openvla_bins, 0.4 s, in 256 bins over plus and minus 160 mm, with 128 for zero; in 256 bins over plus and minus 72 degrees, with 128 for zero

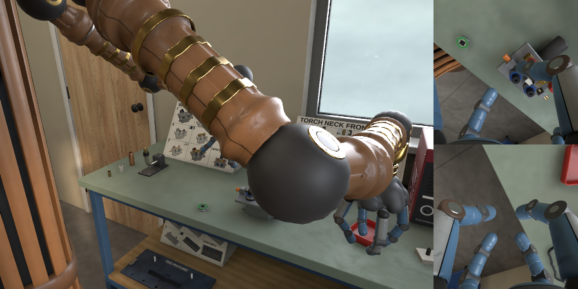R 370 231 729, 1 93 36, 98 6 -18, 50, tips 0 -35 179, 35 0 179, 0 35 179, -35 0 179. L 76 53 1038, 1 94 35, 48 -31 82, 49, tips 0 35 179, 142 0 161, 0 -34 179, -146 0 157. Base. Camera 606, -1 -94 -35

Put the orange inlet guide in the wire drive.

done
